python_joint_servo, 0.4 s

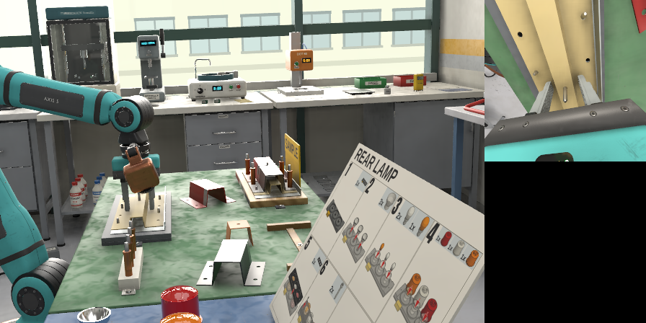R joints 5 -30 132 0 78 69, 351 -25 36, 0 -1 -100, 96 29 0, 48. Camera 869 -1365 442, -18 96 -21, 98 18 -4
arm.servo_j([0.079, -0.521, 2.299, -0.009, 1.358, 1.199])
arm.gripper.move(0.048)

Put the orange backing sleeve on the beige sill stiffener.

arm.servo_j([0.076, -0.521, 2.289, -0.009, 1.367, 1.202])
arm.gripper.move(0.050)
